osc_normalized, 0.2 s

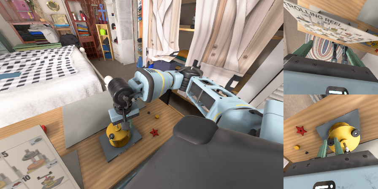R 411 -171 108, 0 0 -100, 26 96 0, 22. L 436 283 338, 0 0 -100, 0 -100 0, 110. Base. Head -42 39. Camera 177 -57 503, 58 -52 -63, -66 -75 0

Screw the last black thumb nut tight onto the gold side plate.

[-0.005, -0.003, -0.001, 0.002, -0.011, -0.689, 0.76, 0.000, 0.000, 0.000, 0.000, 0.000, 0.000, -1.00, 0.000, 0.000, 0.000, 0.000, 0.000]
